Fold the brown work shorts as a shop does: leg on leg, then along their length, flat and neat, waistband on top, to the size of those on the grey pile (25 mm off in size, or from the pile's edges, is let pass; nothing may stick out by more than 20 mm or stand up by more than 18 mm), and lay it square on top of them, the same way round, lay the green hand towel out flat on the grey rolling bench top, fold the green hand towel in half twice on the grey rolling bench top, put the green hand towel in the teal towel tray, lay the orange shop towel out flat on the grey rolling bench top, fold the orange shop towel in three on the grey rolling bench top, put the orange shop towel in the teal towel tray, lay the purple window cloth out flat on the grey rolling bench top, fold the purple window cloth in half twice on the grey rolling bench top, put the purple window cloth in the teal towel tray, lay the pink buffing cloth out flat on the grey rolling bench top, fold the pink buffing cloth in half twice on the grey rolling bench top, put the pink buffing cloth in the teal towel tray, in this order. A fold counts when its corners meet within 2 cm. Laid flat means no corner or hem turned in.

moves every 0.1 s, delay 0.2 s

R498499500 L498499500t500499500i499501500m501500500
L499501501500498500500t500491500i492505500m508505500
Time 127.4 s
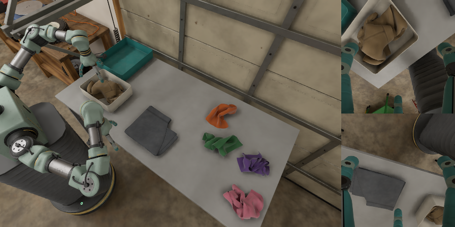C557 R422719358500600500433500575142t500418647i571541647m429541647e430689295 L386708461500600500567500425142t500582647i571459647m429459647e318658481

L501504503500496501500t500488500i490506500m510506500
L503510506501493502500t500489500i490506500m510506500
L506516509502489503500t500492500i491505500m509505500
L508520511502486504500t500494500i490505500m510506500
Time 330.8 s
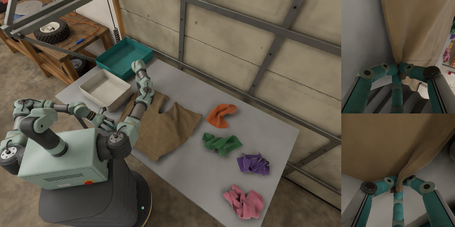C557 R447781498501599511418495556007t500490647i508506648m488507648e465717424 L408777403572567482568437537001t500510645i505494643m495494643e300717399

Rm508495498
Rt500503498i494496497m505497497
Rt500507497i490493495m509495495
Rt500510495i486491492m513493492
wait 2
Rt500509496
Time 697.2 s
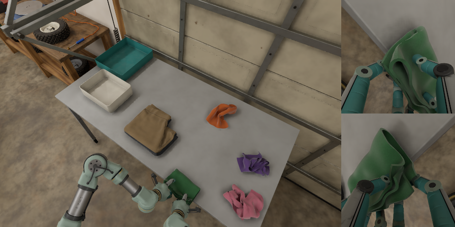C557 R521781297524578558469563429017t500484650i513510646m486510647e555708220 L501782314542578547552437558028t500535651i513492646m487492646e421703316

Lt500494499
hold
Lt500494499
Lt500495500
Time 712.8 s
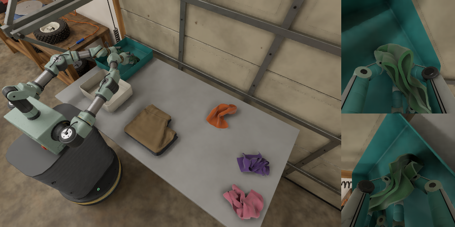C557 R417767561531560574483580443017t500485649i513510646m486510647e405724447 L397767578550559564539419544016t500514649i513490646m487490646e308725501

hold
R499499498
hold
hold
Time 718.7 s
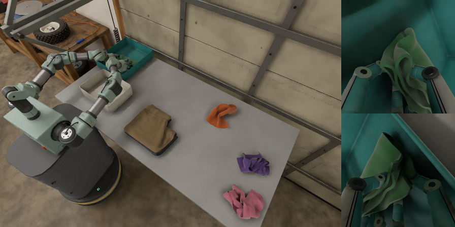C557 R411779551525572565476569432022t500475647i514508647m486508647e411724444 L390778568544572554546431556016t500514649i513489647m487489647e302724504

Rt500494500
Rt500494500
Rt500494501
Rt500494501
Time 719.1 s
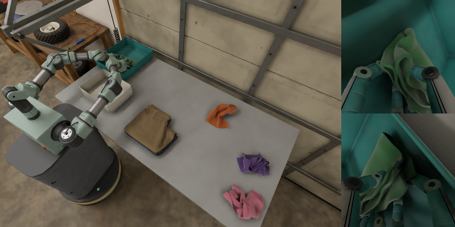C557 R411779551525572565476569432026t500469647i514508647m486508647e411724444 L390778568544572554546431556016t500514649i513489647m487489647e302724504

Rt500494500
Rt500495500
Rt500495500
Rt500494500
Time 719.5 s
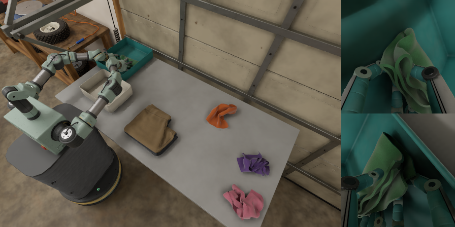C557 R411779551525572565476569432031t500461648i514508647m486508647e411724444 L390778568544572554546431556016t500514649i513489647m487489647e302724504

hold
R498498497t500495499
R498498497498500501500t500495499
R498498495497500502500t500495499
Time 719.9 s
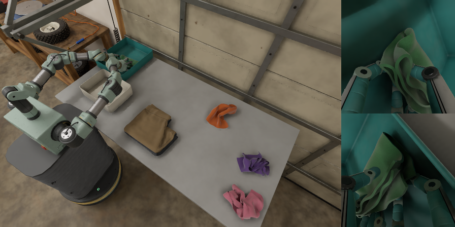C557 R410779551525572565476569432035t500455648i514508647m486508647e411724444 L390778568544572554546431556016t500514649i513489647m487489647e302724504

R498498495495500504500t500494499
R498499493495500504500t500494499
R497499493494500505500
R496499492494500505500t500498500
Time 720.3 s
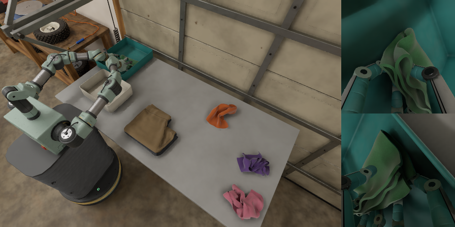C557 R410778549522576561473565429040t500448647i514508647m486508647e410723444 L390778568544572554546431556016t500514649i513489647m487489647e302724504

R496497492494500505500
R495497491494500504500
R495496491495500504500
R495496491495500503500
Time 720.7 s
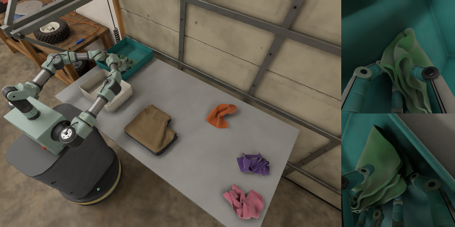C557 R408778547517582555469557424042t500446647i514508647m486508647e409723445 L390778568544572554546431556016t500514649i513489647m487489647e302724504

R497497492496500503500
R497498493497500502500
R498498494498500502500
hold
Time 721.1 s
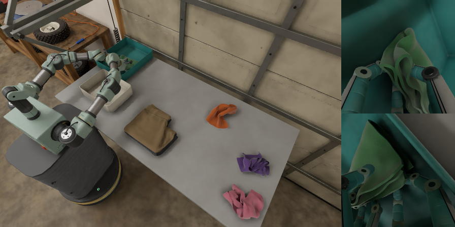C557 R407778545514585551468552421042t500446647i514508647m486508647e409722445 L390778568544572554546431556016t500514649i513489647m487489647e302724504

hold
R499499498
hold
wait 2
R499498498499500500500
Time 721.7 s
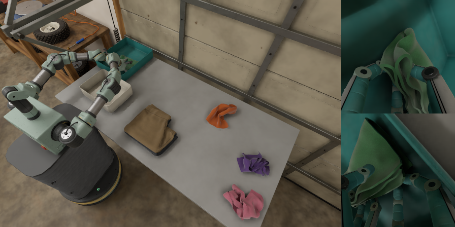C557 R407778544513586549467551420042t500446647i514508647m486508647e409721445 L390778568544572554546431556016t500514649i513489647m487489647e302724504

R498498497498500501500
R498499496497500502500
R498499495497500503500
R498500494496500504500
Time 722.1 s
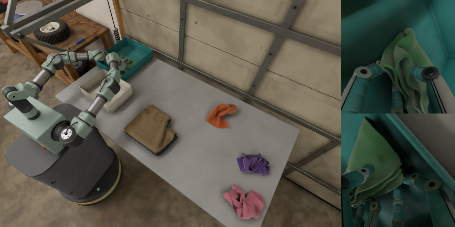C557 R406778544512587547466549419042t500446647i514508647m486508647e408721445 L390778568544572554546431556016t500514649i513489647m487489647e302724504

R497500493495500504500
R497500493495500504500
R497500494495500503500
R498499495496500503500
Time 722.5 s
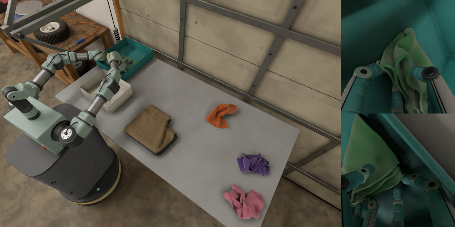C557 R405779542508590542464542417042t500446647i514508647m486508647e406722446 L390778568544572554546431556016t500514649i513489647m487489647e302724504

R498499495
R499498496499500501500
hold
hold
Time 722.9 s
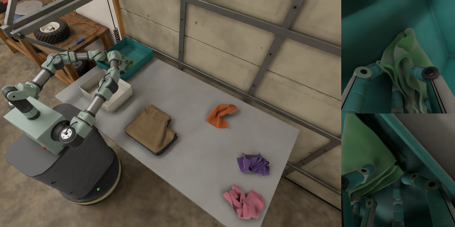C557 R405779541506592539463538415042t500446647i514508647m486508647e405722447 L390778568544572554546431556016t500514649i513489647m487489647e302724504

hold
R499495498
R499491498501500499500
R498485497502500498500
R497481497504500497500
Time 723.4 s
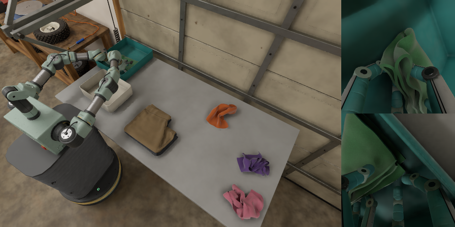C557 R405778541506592539463538415042t500446647i514508647m486508647e405722447 L390778568544572554546431556016t500514649i513489647m487489647e302724504

R498478499506501496500
R500480503508502495500
R505484509508503493500
R509489514508504493500
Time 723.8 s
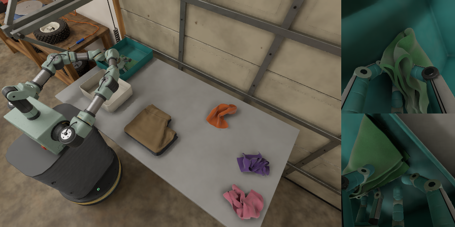C557 R404771542511589545464545418042t500446647i514508647m486508647e407717445 L390778568544572554546431555016t500514649i513489647m487489647e302724504

R513492518507504493500
R514495519507503494500
R515498519507502494500
R514502519507502495500
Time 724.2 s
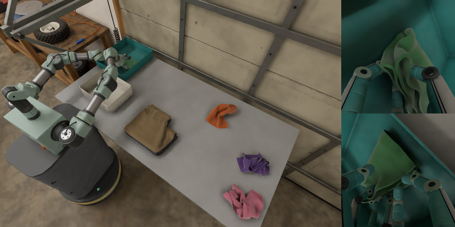C557 R409768549520583552465556425041t500446647i514508647m486508647e403718447 L390778568544572554546431556016t500514649i513489647m487489647e302724504

R513505518507501495500
R511509516507500495500
R506513507506500496500
R500516499504500497500
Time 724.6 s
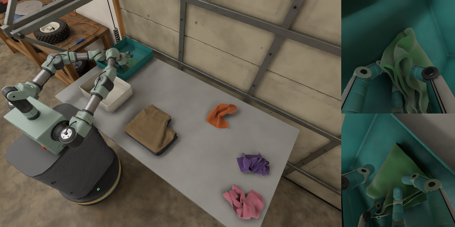C557 R414769557525577558468564430041t500446647i514508647m486508647e395724451 L390778568544572554546431556016t500514649i513489647m487489647e302724504

R497514492
R496510492
hold
hold
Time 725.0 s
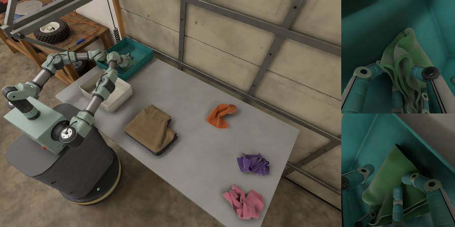C557 R414775557528574561469567432041t500446647i514508647m486508647e400726450 L390778568544572554546431556016t500514649i513489647m487489647e302724504

hold
R499499496
hold
hold
R500499497
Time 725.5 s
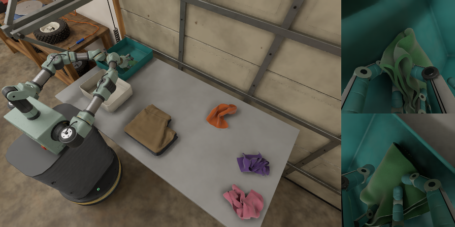C557 R413775556527575561469567432041t500446647i514508647m486508647e400726449 L390778568544572554546431556016t500514649i513489647m487489647e302724504

R500500496
R499501496
R499501495
R499501495
R499501496
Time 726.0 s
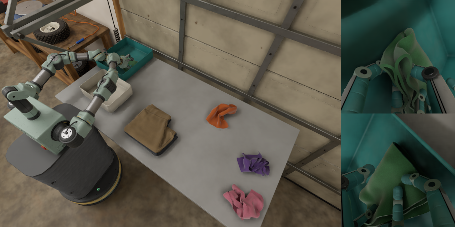C557 R413776556527575561469567432041t500446647i514507646m486507647e401726449 L390778568544572554546431556016t500514649i513489647m487489647e302724504

R499501496
hold
hold
hold
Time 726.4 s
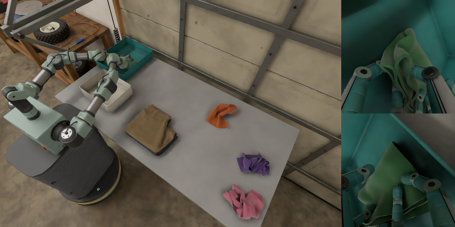C557 R413777555527574561469567432041t500446647i514507646m486507647e402726449 L390778568544572554546431556016t500514649i513489647m487489647e302724504

R500500498
hold
R500501498
R500501497
hold
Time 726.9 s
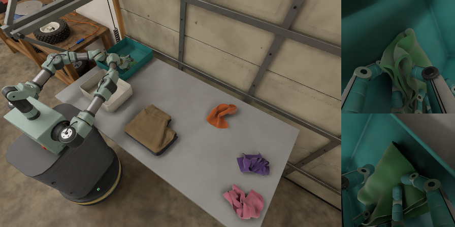C557 R413777555527575561469567432041t500446647i514507646m486506647e402726449 L390778568544572554546431556016t500514649i513489647m487489647e302724504

hold
hold
Lt500503500
hold
hold
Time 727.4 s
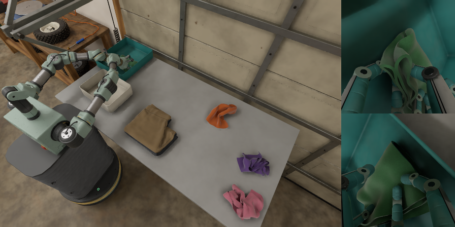C557 R413777555527575561469567432040t500446647i513506646m486506647e402726449 L390778568544572554546431556016t500514649i513489647m487489647e302724504

Lt500503499
hold
Lt500503499
Lt500503499
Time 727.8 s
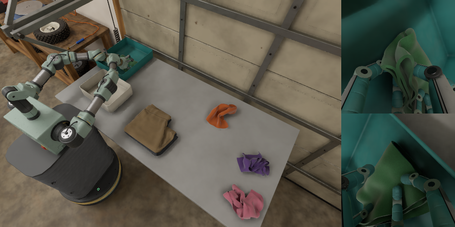C557 R413777555527575561469567432040t500446647i513506646m486506647e402726449 L390778568544572554546431556019t500520649i513491647m487491647e302724504

hold
Lt500503499
Lt500503499
Lt500504500
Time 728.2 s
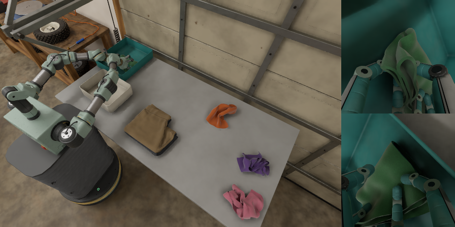C557 R413777555527575561469567432040t500446647i513506646m486506647e402726449 L390778568544572554546431556021t500524648i513492646m486492647e302724504

Lt500505500
Lt500506500
Lt500506500
Lt500506500
